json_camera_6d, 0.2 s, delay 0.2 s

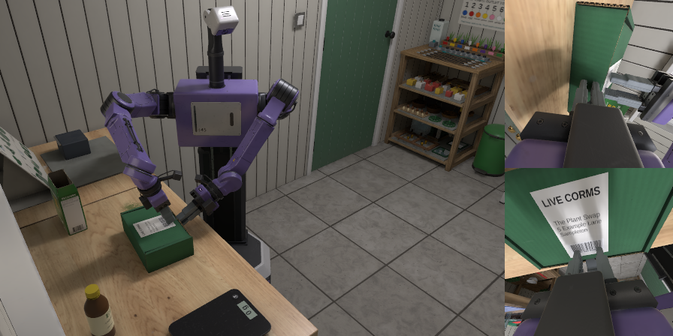R -272 155 1309, 25 73 64, -54 -44 72, 28. L -233 169 1348, -75 64 -16, -39 -63 -68, 10. Base. Camera 904, 1 -85 -52
{"right": {"position": [-0.272, 0.155, 1.309], "rotation": [-0.805, 0.525, -0.275, -0.535, -0.445, 0.718], "gripper": 0.028}, "left": {"position": [-0.233, 0.169, 1.348], "rotation": [0.534, 0.447, -0.718, -0.388, -0.625, -0.677], "gripper": 0.010}, "base": [0.000, 0.000, 0.000]}

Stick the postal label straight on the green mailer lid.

{"right": {"position": [-0.261, 0.152, 1.315], "rotation": [-0.798, 0.546, -0.256, -0.535, -0.446, 0.717], "gripper": 0.028}, "left": {"position": [-0.233, 0.169, 1.348], "rotation": [0.534, 0.447, -0.718, -0.387, -0.626, -0.677], "gripper": 0.010}, "base": [0.000, 0.000, 0.000]}
